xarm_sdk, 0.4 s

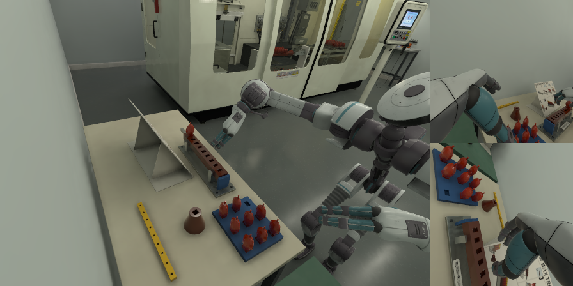R 693 -448 204, 27 -43 -86, 84 54 -1, 52, tips 21 22 153, 34 94 154, 9 94 154. L 710 103 322, 8 -76 -65, -89 24 -39, 119, tips 21 14 152, 30 -130 154, 6 -130 154. Base. Camera 1212 187 769, -50 -64 -58, -82 56 9
right.set_servo_cartesian([692.9, -447.5, 204.0, -179.5, 30.5, 122.8])
right.set_gripper_position(369)
right.move_thumb(21.4, 21.8, 153.2)
right.move_index(33.6, 93.8, 154.2)
right.move_middle(8.7, 93.7, 154.2)
left.set_servo_cartesian([710.2, 102.7, 321.9, -149.1, -40.8, -126.7])
left.set_gripper_position(850)
left.move_thumb(21.4, 13.5, 151.9)
left.move_index(29.9, -129.6, 153.6)
left.move_middle(5.8, -130.1, 154.5)
base.move(0.0, 0.0, 0.0)

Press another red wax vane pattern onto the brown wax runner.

right.set_servo_cartesian([686.2, -347.1, 197.6, -179.6, 30.0, 139.7])
right.set_gripper_position(367)
right.move_thumb(21.4, 21.6, 153.2)
right.move_index(33.5, 94.0, 154.2)
right.move_middle(8.8, 93.7, 154.3)
left.set_servo_cartesian([710.5, 102.4, 321.6, -149.1, -40.8, -126.7])
base.move(0.0, -0.2, 0.0)
